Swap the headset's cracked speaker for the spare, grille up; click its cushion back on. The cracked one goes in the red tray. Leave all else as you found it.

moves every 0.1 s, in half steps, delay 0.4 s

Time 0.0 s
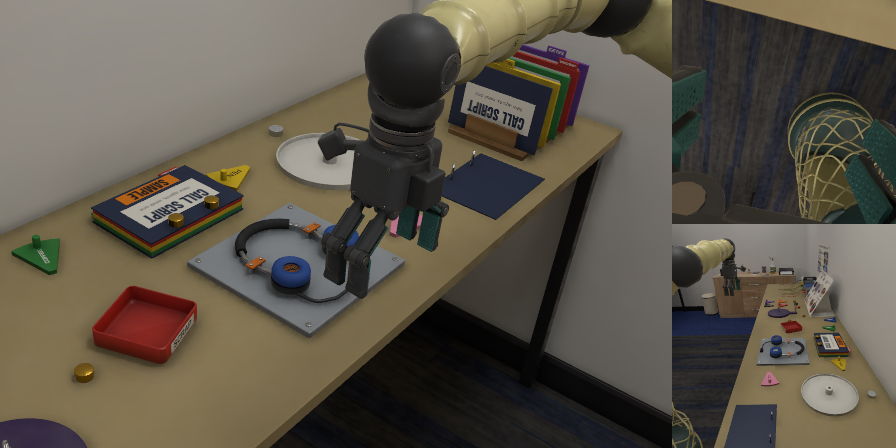C533 R523623426499600500566500575112e599573520

hold
B503500505
B511500518
R498502499 B521501535
R496504499 B530501549
R497502496 B536502558
B539502564
B538502563
B535502558
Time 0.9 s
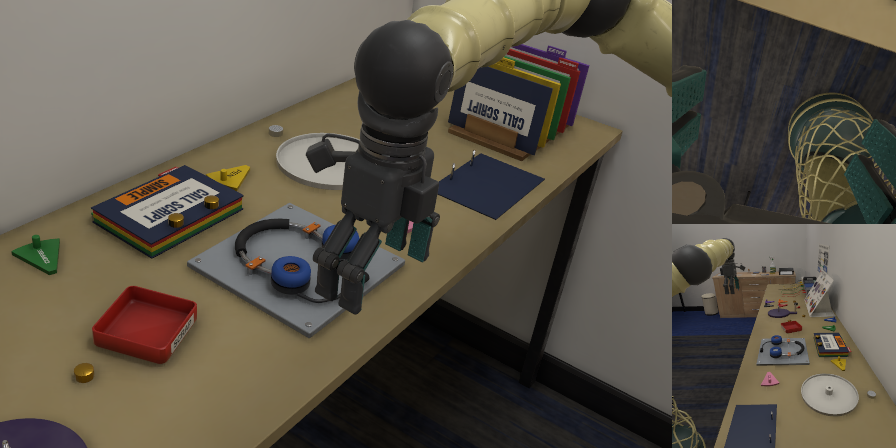C533 R519623417499600500560501580112e590573518

B530502548
B521501533
B510500515
R504496504
hold
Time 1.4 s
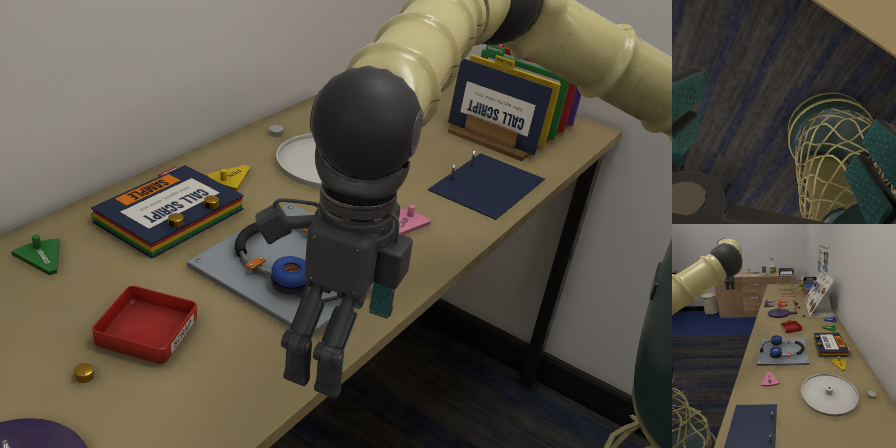C533 R511623390499600500540500592112e558573504

hold
hold
hold
hold
hold
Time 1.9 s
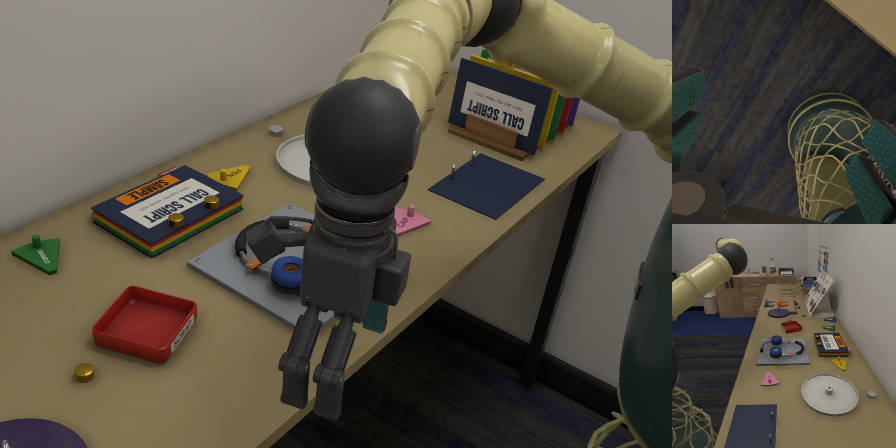C533 R510623385499600500536500593112e549572500

R500508522500502500478
R499518550500504500500
R498526576500504500500
R498532592500506500500
R497536598500508498500
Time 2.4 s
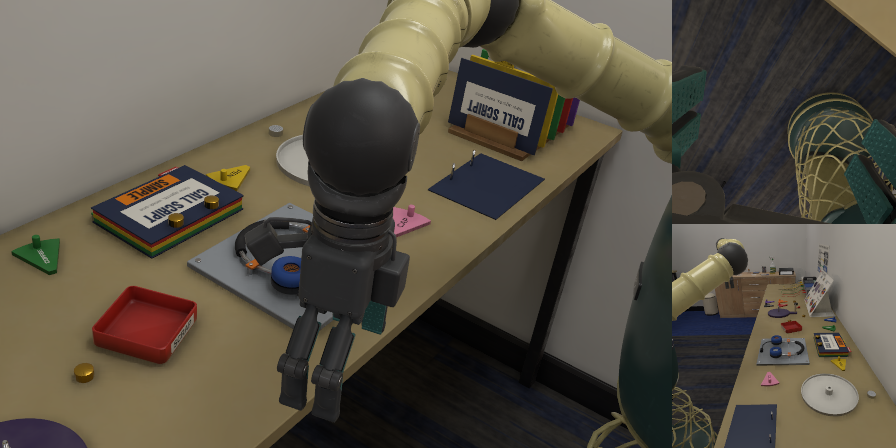C533 R510624387499600500536500593111e549573502

R497534600500506498500
R497536598500506498500
R497536598500508498500
R497534600502508500500
R497536600502506500500
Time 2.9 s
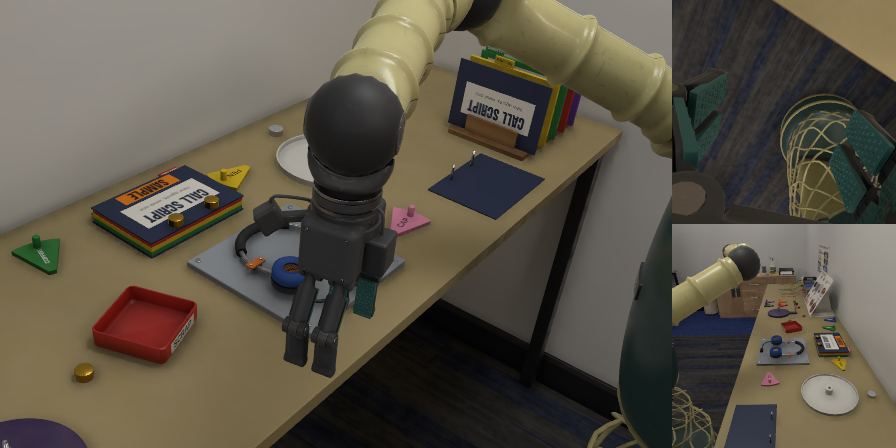C533 R510632409499600500541501591090e548575521

R497536598500506498500
R497536600500506498500
R497536600502506498500
R499534599502508498500
R497536598500508500500
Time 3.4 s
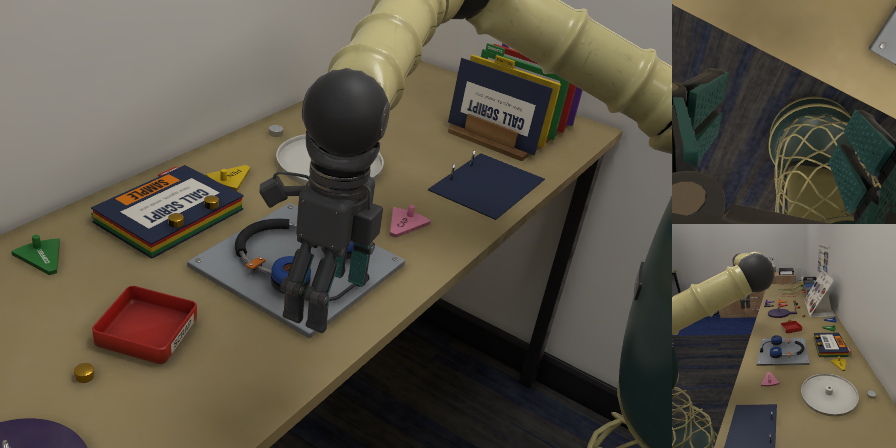C533 R509642436499600500547501588090e552579547

R497536598500506500500
R499536600502506498500
R497536598502506498500
R496534594500506500500
R498532590500508500500
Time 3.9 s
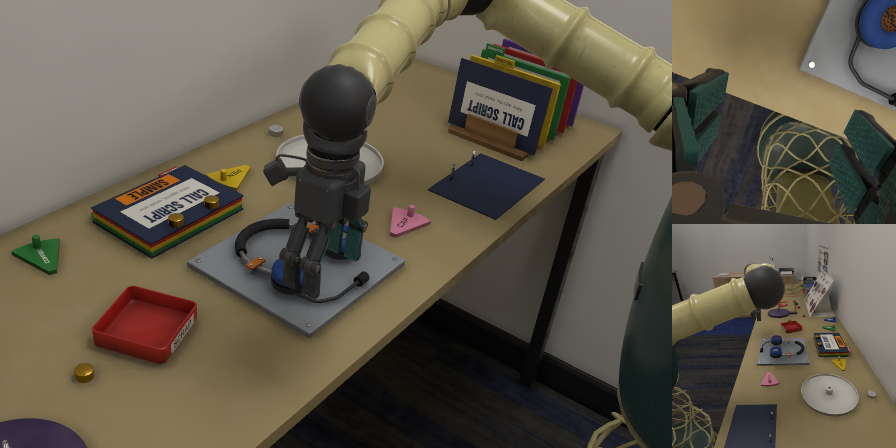C533 R508652464499600499553501585090e560585571

R498524570
R499516546502502500500
R500508520502502500500
R499502506
hold
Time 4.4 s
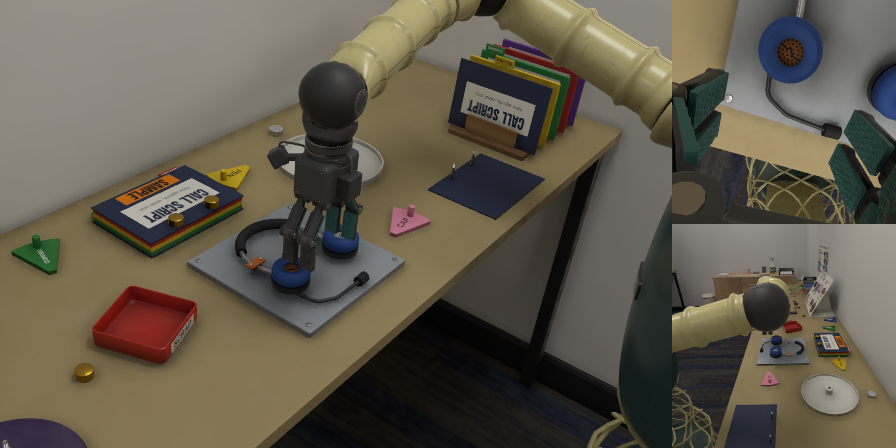C533 R507661491500600499558501581090e572591590

hold
R480506496500500500484
R461514492
R455520491
R463524492e478522481
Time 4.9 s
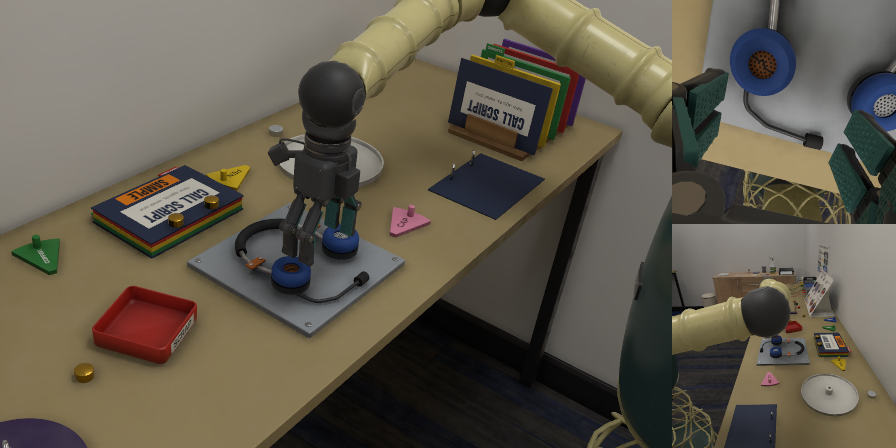C533 R507663495500600500559500581090e575592594

R478528498
R492534499
R498534498
R500530498
R500516500
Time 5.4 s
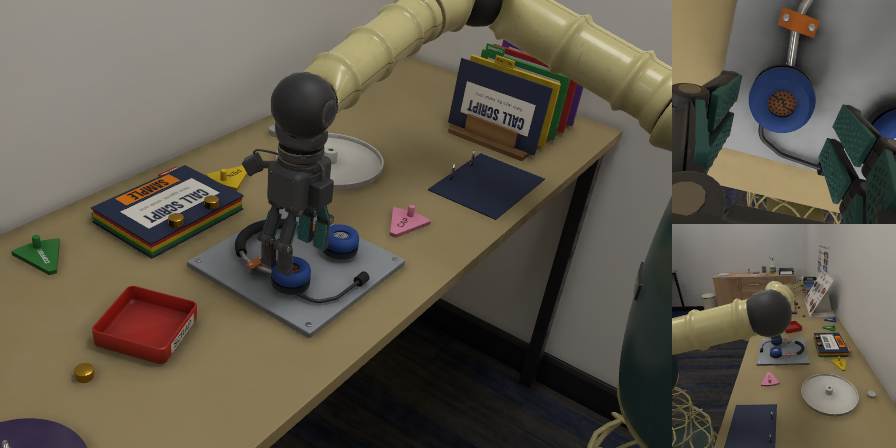C533 R498668494500600500559500581074e570596590

hold
hold
R502500498500500500475
hold
R500500500
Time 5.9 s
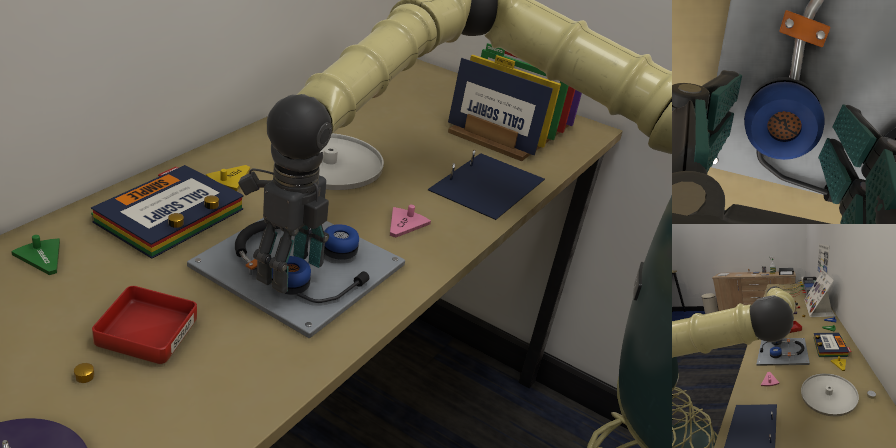C533 R497675494500600500559500581074e568600589

hold
hold
hold
R500500500500500500490
hold
hold
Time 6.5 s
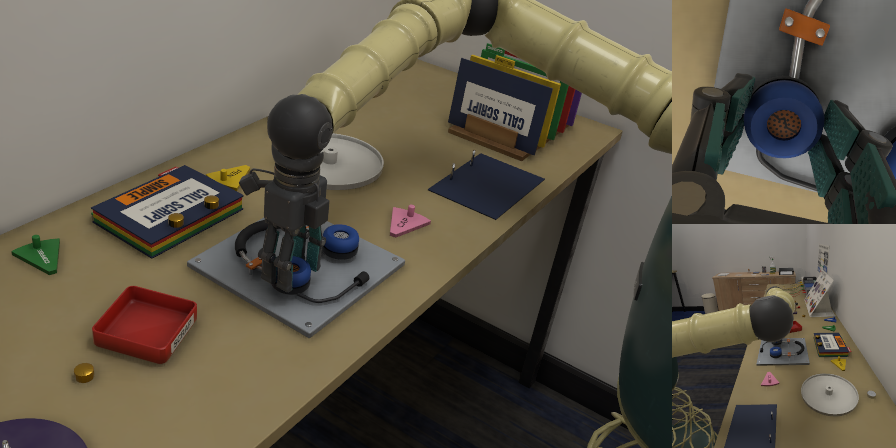C533 R498675494500600500559500581056e568600590

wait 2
R500488500
R498476498
R498460496
R495456491
R493460489
R495470489
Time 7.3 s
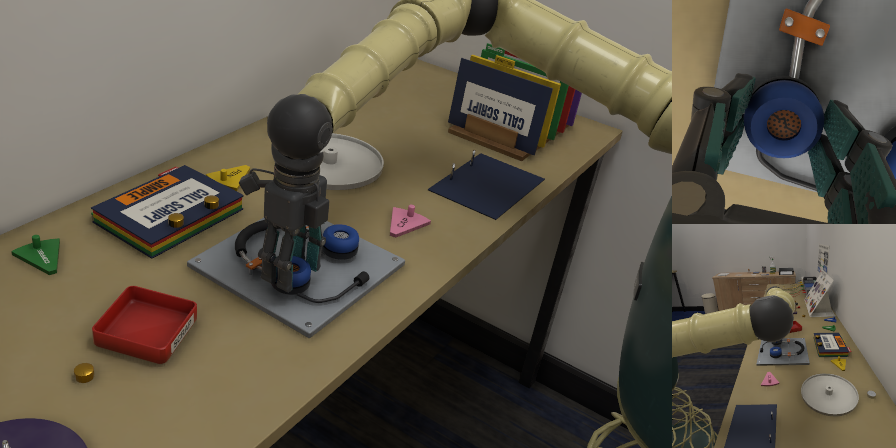C533 R498674494500600500559500581056e568599590

R497484494
R498494498
hold
hold
R490500479
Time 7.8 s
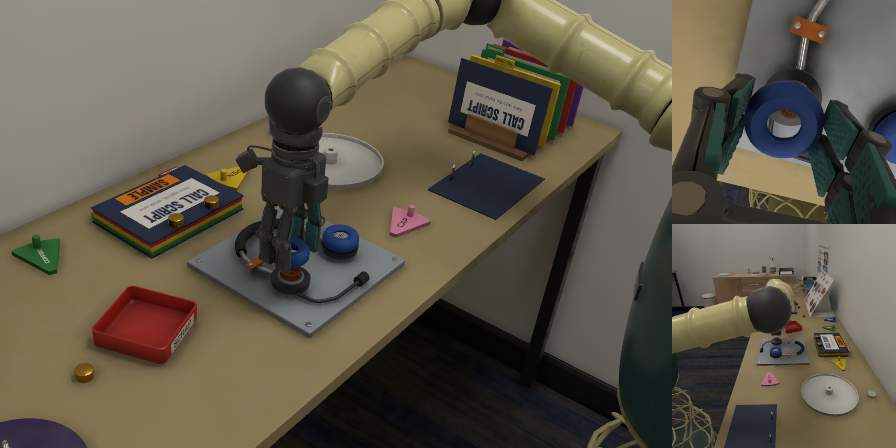C533 R496664492500600500559500581056e568594587

R477500455
R465502430
R459504417e450510426
R457516417
R460532423
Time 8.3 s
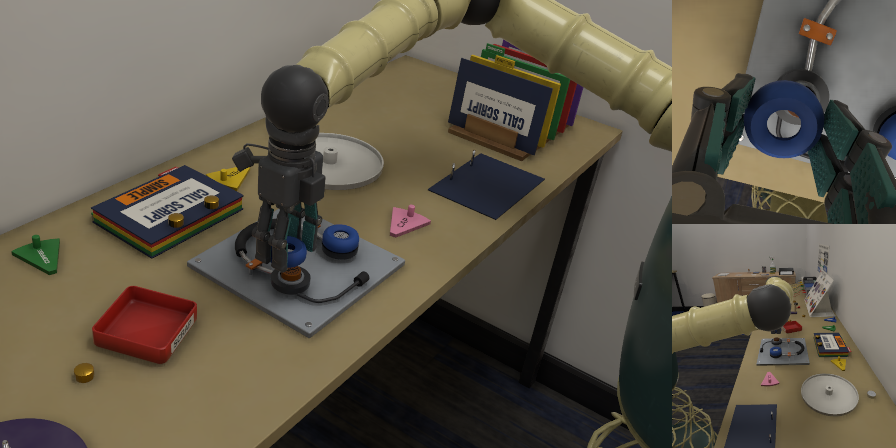C533 R495663488500600500559500581056e567594586

R467548436
R473558449
R483560468
R492554483
R497540494
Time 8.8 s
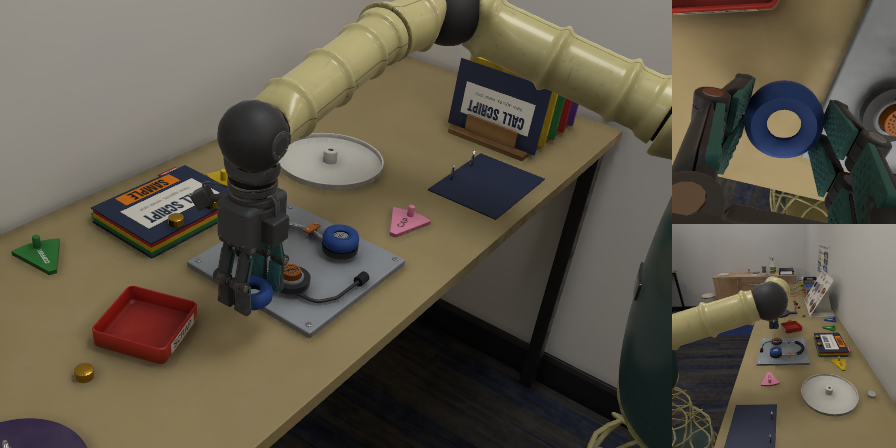C533 R484668467501600500559499581056e554597566

R500526498
R500512500
hold
hold
R500502500500500500517
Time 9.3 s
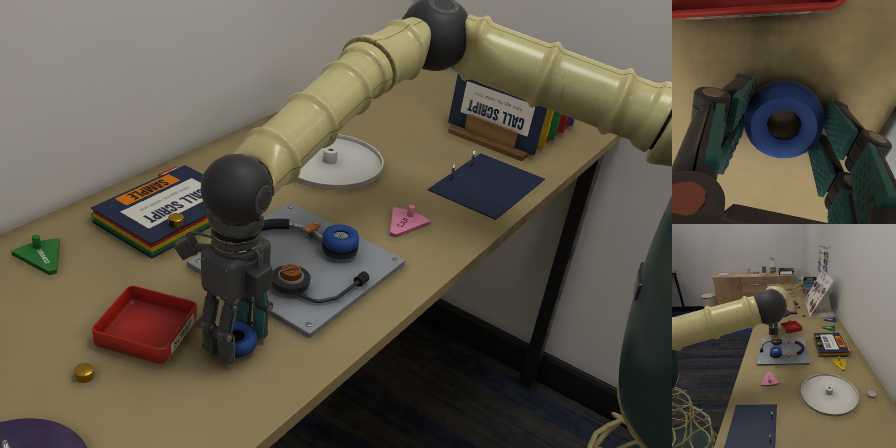C533 R480682461500600500559500581056e549604558

hold
hold
hold
hold
hold
R500478500
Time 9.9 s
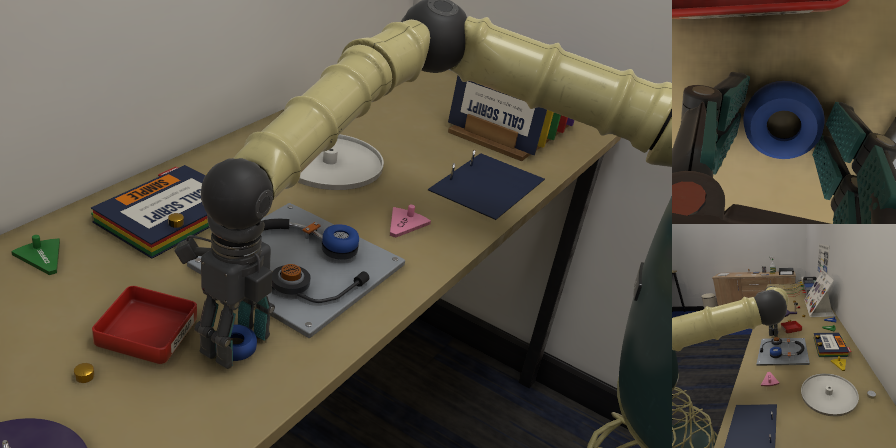C533 R480683461500600500559500581073e548605558

R504456504500500500479
R510440519
R520438538
R528440555
R535448566
R538466575
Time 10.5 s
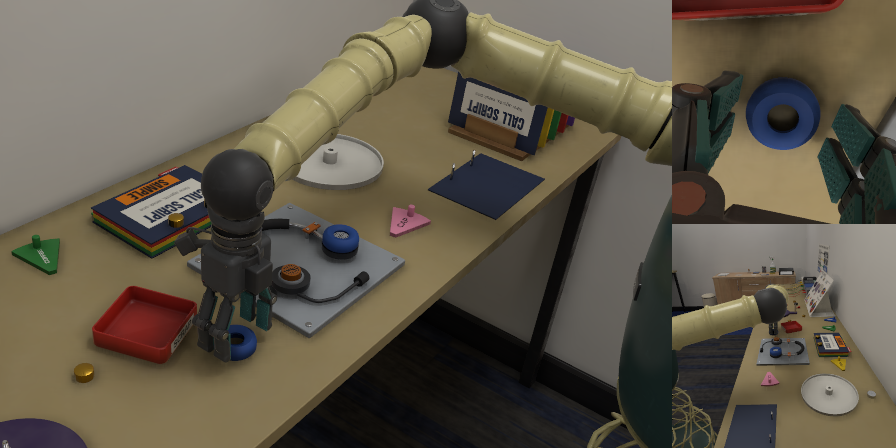C533 R481677462500600500559500581057e550601560

R542484579
R542498577e545504571
R539504571
R528510553
R518512534
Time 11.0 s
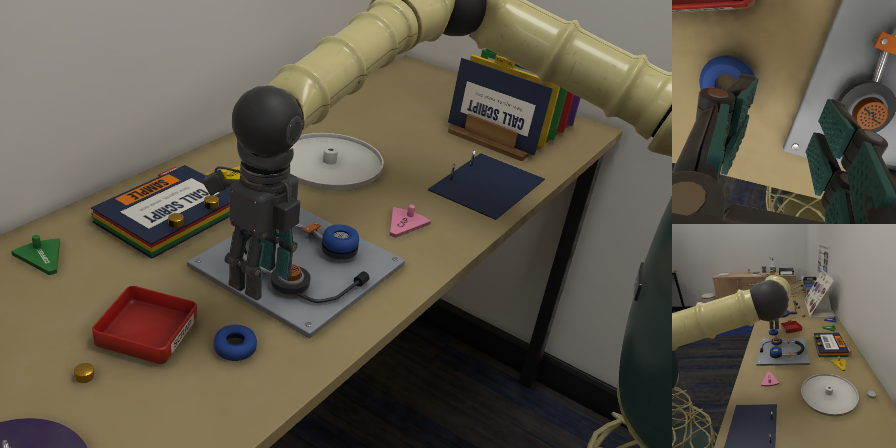C533 R490664479499600500559501581052e562594578

R508508515
hold
hold
hold
R500514500500500500495
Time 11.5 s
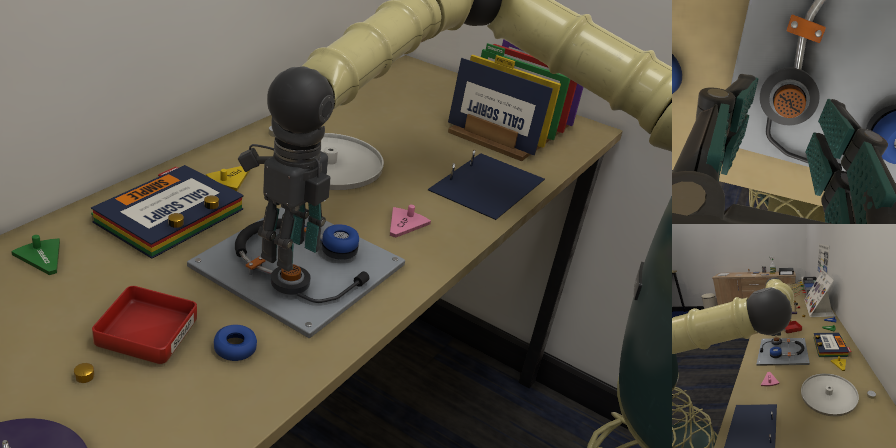C533 R497665493500600500559501581052e569595589

R500528500
R500532500
R502528498
R502522498
R500518500
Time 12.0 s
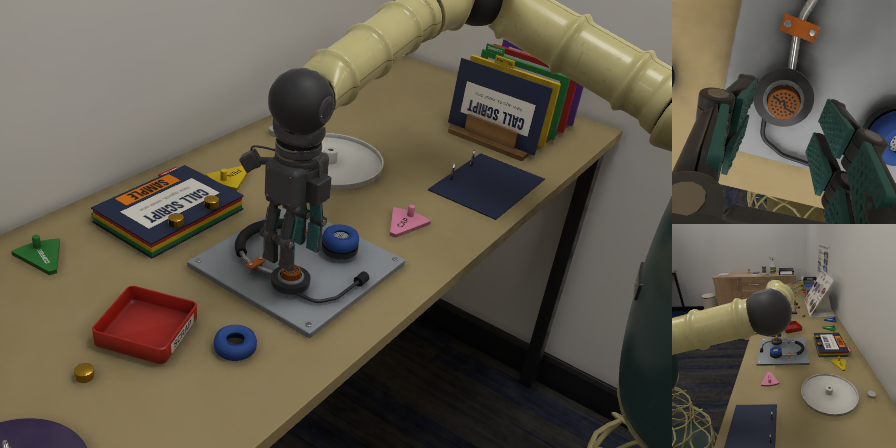C533 R498666494500600500559500581051e569596590

R500512500
hold
hold
R500498498500500500472
hold
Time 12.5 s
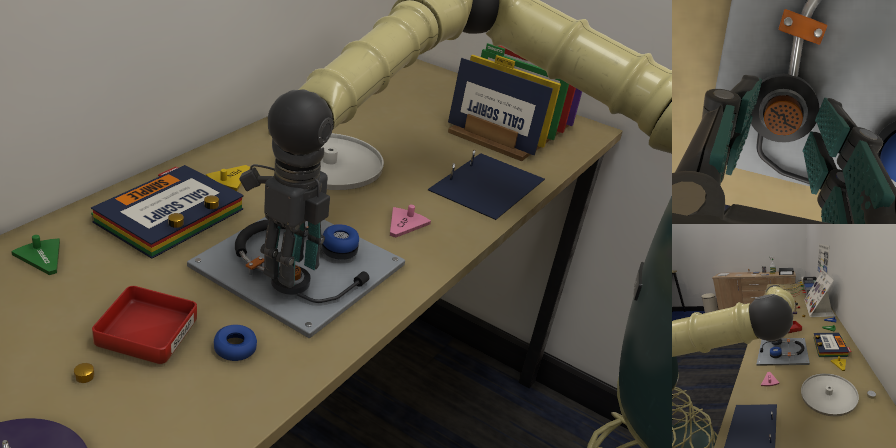C533 R498674494500600500559500581047e568599590

R500500500
hold
hold
hold
R500486500
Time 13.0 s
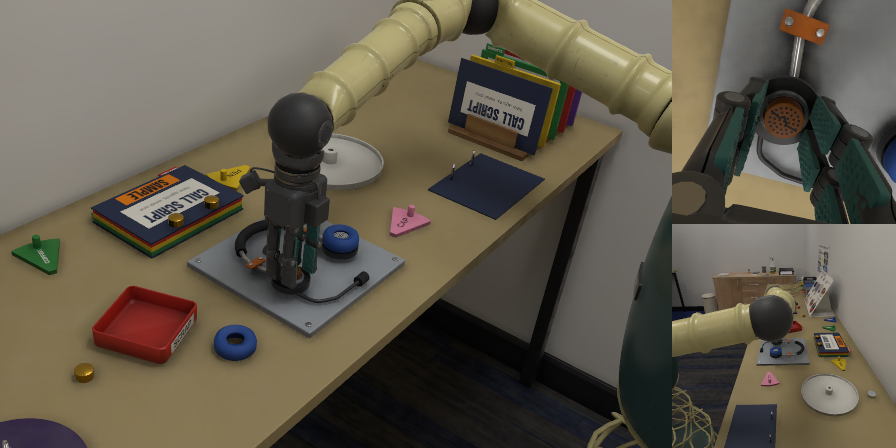C533 R498674494500600500559500581027e568599590

R498470498
R492460495
R489460493
R487466491
R489476493
R494486495
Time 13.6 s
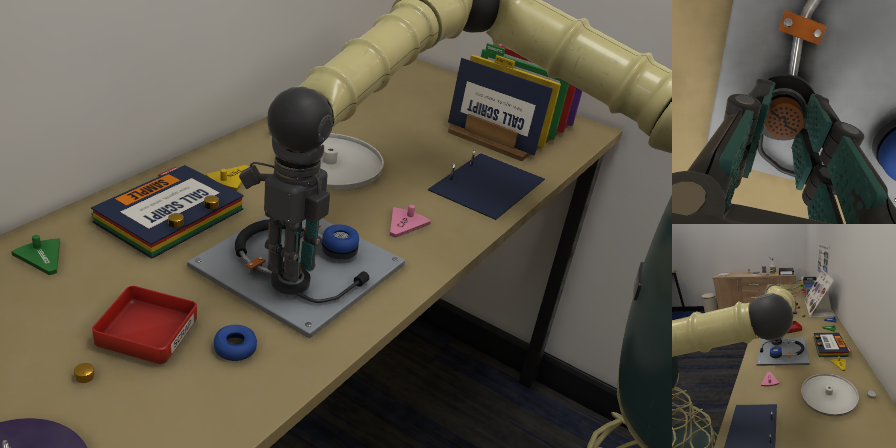C533 R498671494500600500559500581027e569598590

hold
hold
R500500500
R496500498
R481500488500496500500
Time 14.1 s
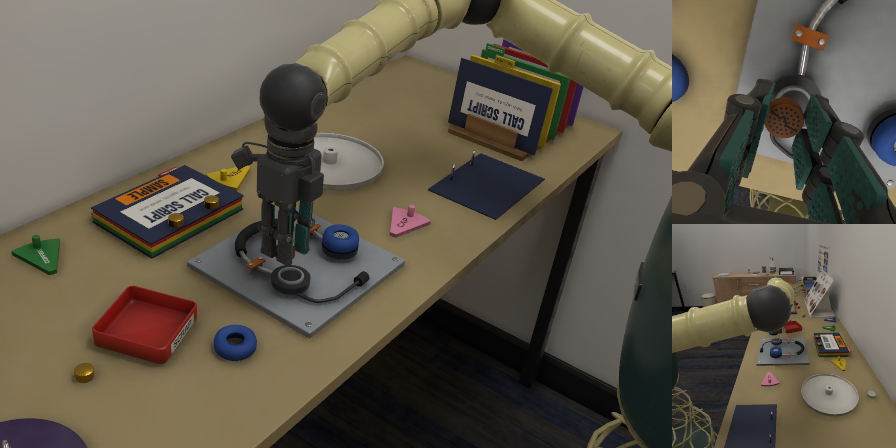C533 R495663492500600500559500581027e568594587

R460500476500490500500
R438500463500484500500
R422500455500480500500e451520434
R417502451502478502500
R415504448502478502500
R413502446500478502500
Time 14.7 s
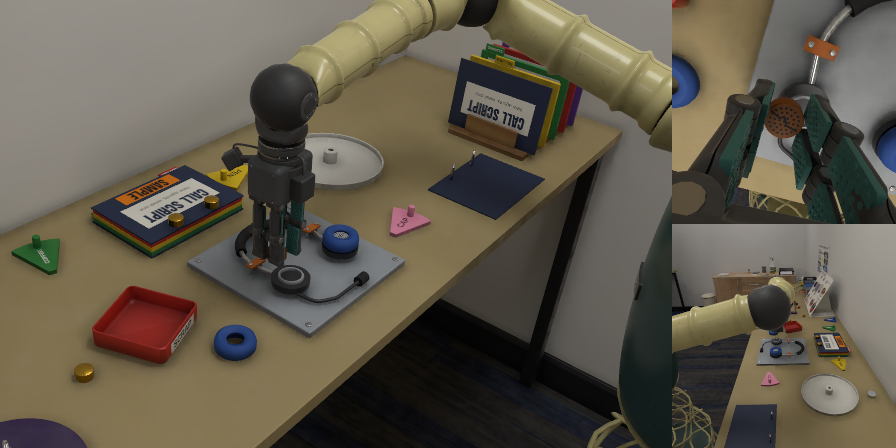C533 R490663489500600500556500583027e565594583

R415506448500480502500
R422518455500484504500
R432526460500488504500
R451530471500492502500
R470526481
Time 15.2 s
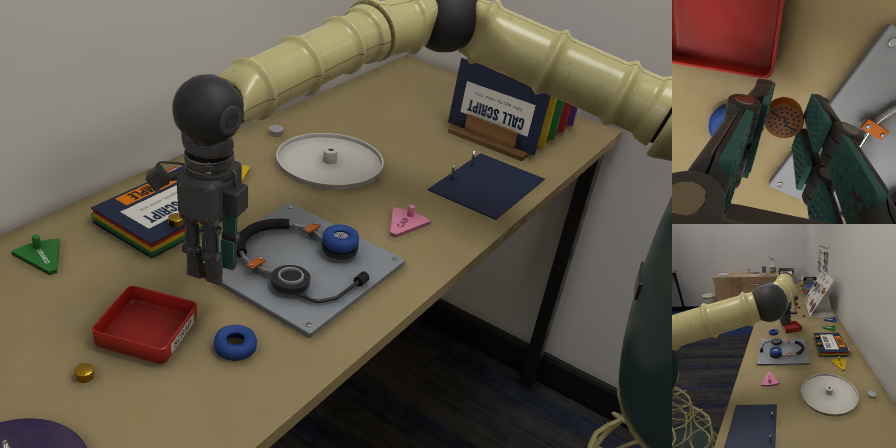C533 R465664475502600500536499593027e549601557

R485514492
hold
hold
hold
R496518498
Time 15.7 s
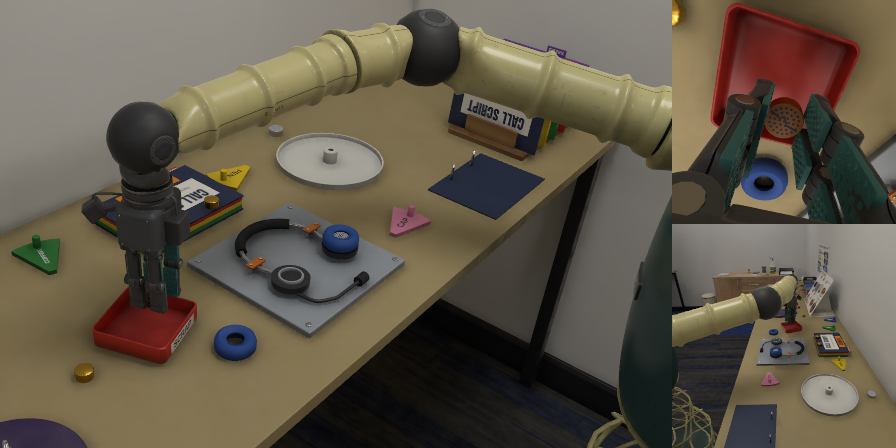C533 R452670467501600500528500596027e544606544

R492536497
R494544497
R498538498
R500528500500500502500
R500520500
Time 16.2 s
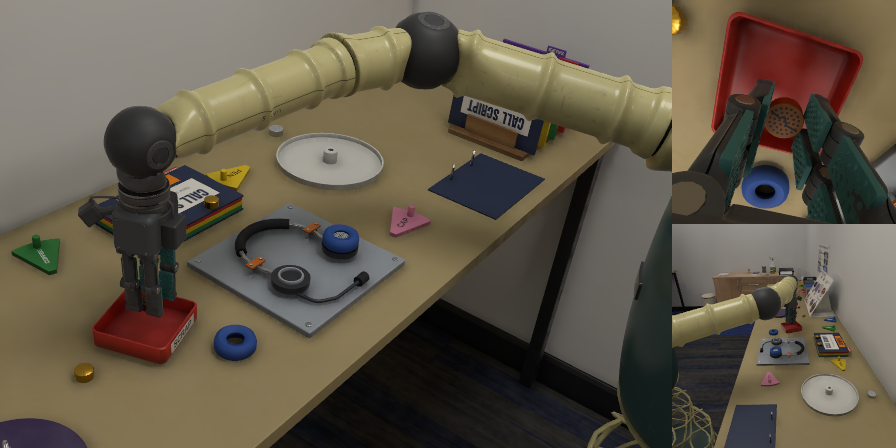C533 R451673466501600500528500596027e543609542

hold
hold
R500504500500500500516
hold
hold
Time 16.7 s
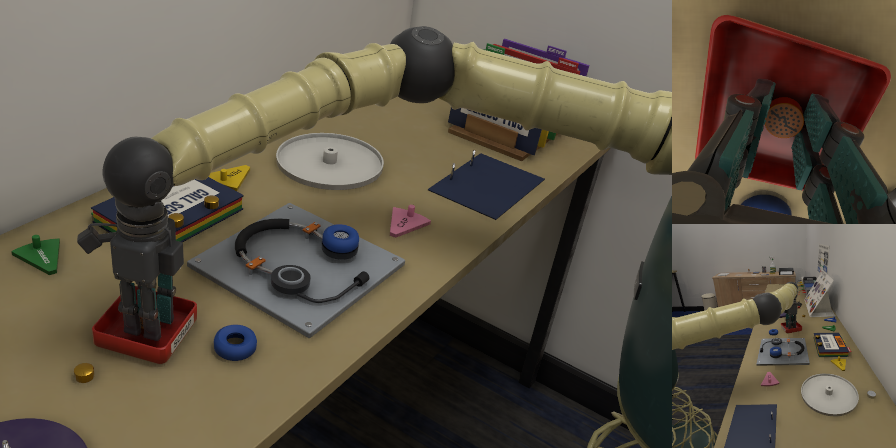C533 R450681466500600500528500596027e542612542

hold
hold
hold
R500474500
R501450506500500500517
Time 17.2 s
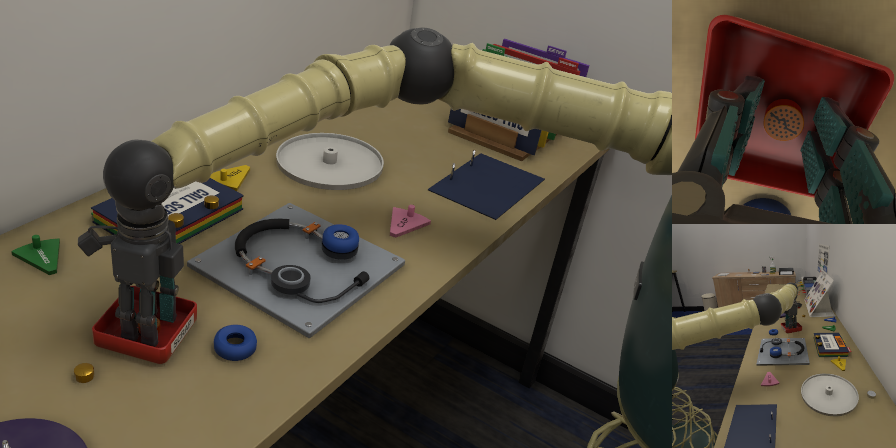C533 R450682466500600500528500596043e542612542

R507434527500502500500
R512436554502504500500
R518446578502506502500
R522462591500508502500
R523478599500508502500
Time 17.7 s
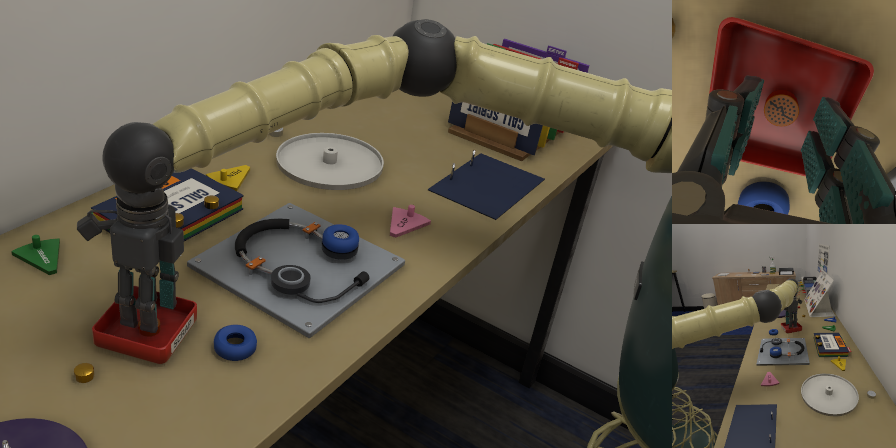C533 R450674467500600500529500596050e543609543

R523492603502506500500
R523498605502506500500
R523500605502506502500
R523500603502506502500
R523498601502506500500
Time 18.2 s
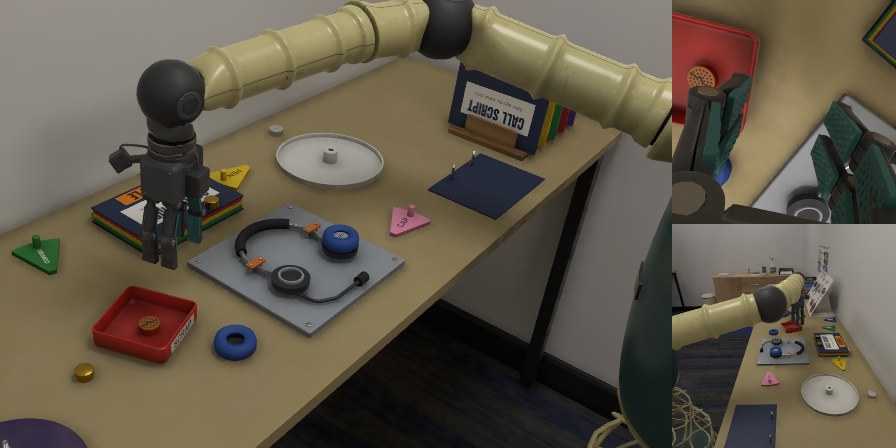C533 R456663493497600501535500594060e553601566

R523498601502508500500
R523500603502508502500e551506568
R525502603502506502500
R525502603502506502500
R523498601502506502500
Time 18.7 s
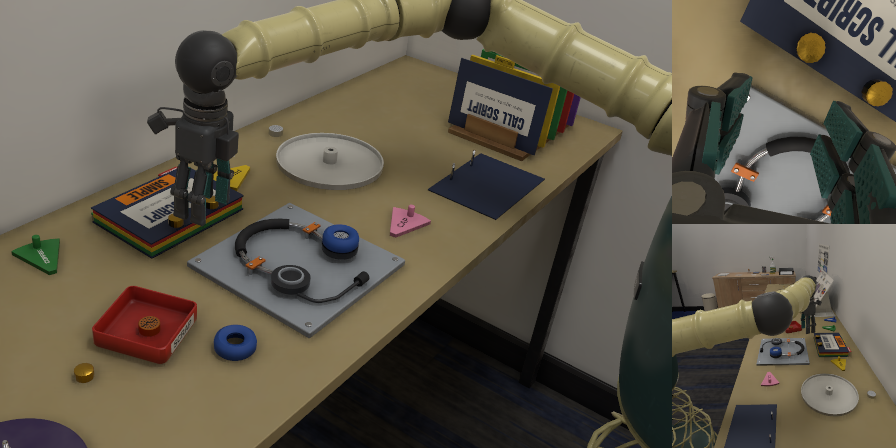C533 R463663522495600503541499591060e566599587

R523498601502506500500
R523500603502506500500
R523500603502508502500
R523498603502508502500
R523498603502506502500e550510542
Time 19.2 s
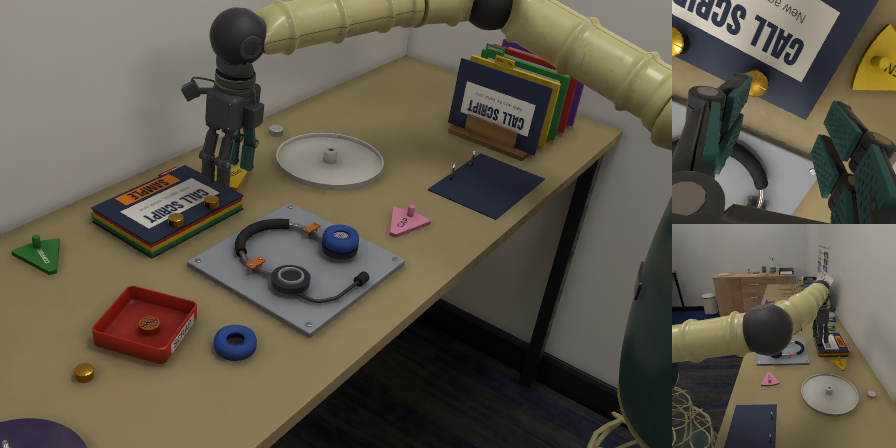C533 R469663548493600504546500589060e578600600

R523498601502506502500e550512540
R523500601502506502500
R523500603502508502500
R523500601502508502500
R523500601502506502500
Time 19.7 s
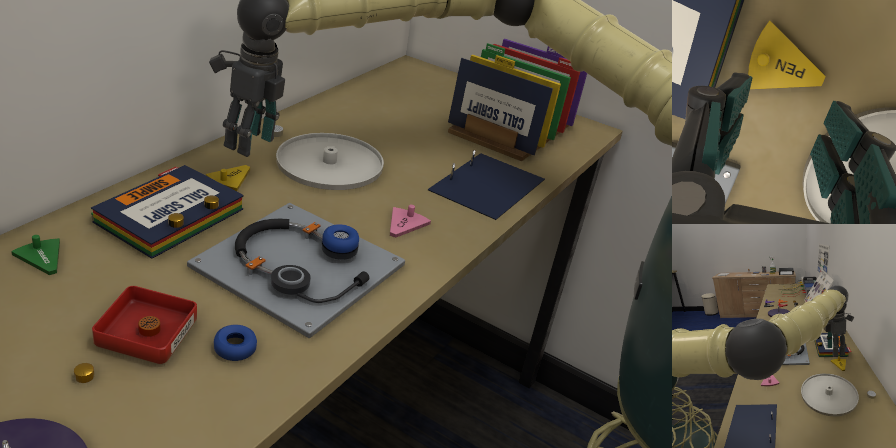C533 R476663580491599506552500585060e595602615

R523502601502506502500
R522514593502504502500
R519524581502504502500e528522519
R514530558
R508526539
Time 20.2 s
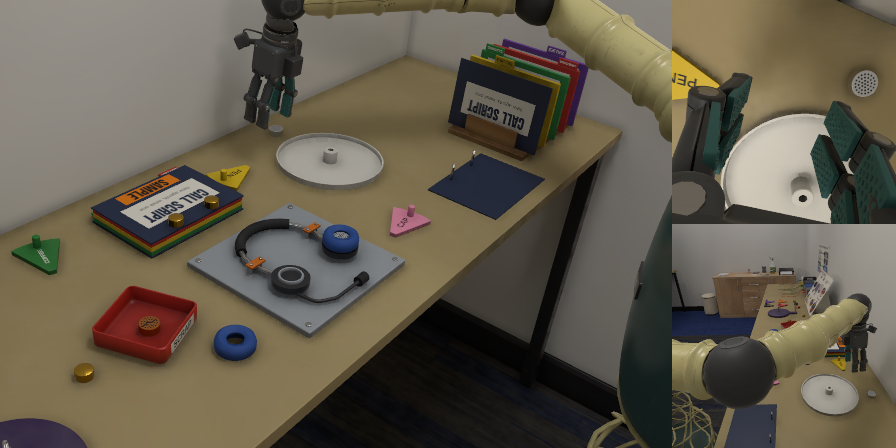C533 R482664609489599507557500582060e608603623

R502514516
R502504502
hold
R500498498
hold
